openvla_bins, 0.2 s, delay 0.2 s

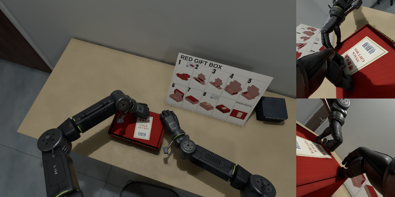R 72 94 978, -26 -21 94, -32 -90 -29, 8, tips 14 32 103, 18 53 105, 3 53 105, -10 54 102, -23 55 92. L -30 95 997, -4 38 92, -100 -8 -1, 7, tips 12 -13 91, 16 -27 65, 5 -37 62, -8 -34 56, -18 -33 50. Base. Camera 1027, 0 -39 -92

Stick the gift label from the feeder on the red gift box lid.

128 128 128 128 128 128 148 128 128 128 128 128 128 128 128 128 128 128 128 128 128 128 129 128 128 128 128 128 21 128 128 128 128 128 128 128 128 128 128 128 128 128 128 128 128 128 128
